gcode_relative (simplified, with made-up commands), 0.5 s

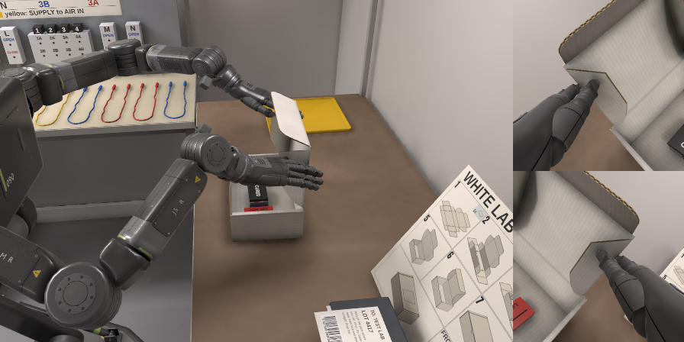R 632 -83 143, 19 16 -97, 93 29 23, 30, tips 58 103 75, 23 143 97, 4 154 102, -17 143 100, -40 122 85. L 632 215 144, 20 -17 -97, -93 28 -24, 29, tips 56 -103 75, 22 -142 97, 4 -153 102, -17 -145 98, -40 -123 85. Base. Camera 553 -842 720, 5 83 -56, 100 -7 -1

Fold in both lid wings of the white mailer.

T1 G91 G1 X-10.4 Y0.8 Z-17.1 A0.1 B-7.0 C0.3 S30.3
T1 M100 (thumb) -2.2 1.1 -1.0
T1 M100 (index) 3.8 1.1 -1.1
T2 G91 G1 X-10.2 Y-0.7 Z-17.0 A-0.1 B-6.9 C-0.1 S27.2
T2 M100 (thumb) -4.9 -2.1 -0.8
T2 M100 (index) 3.4 -0.1 -0.2
